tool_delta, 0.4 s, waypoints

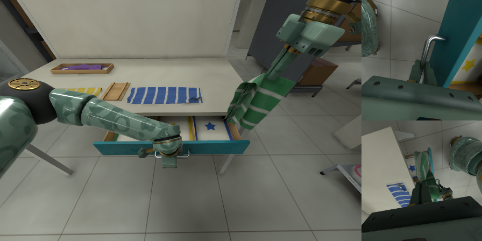R 257 155 333, -18 98 6, 1 7 -100, 3. L -37 467 243, 0 97 23, -1 -23 97, 12. Base. Head 0 46. Camera 1190, 0 72 70, 100 0 0

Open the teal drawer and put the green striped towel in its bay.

R500500500500500500497 L500455490506500501497 B500500500
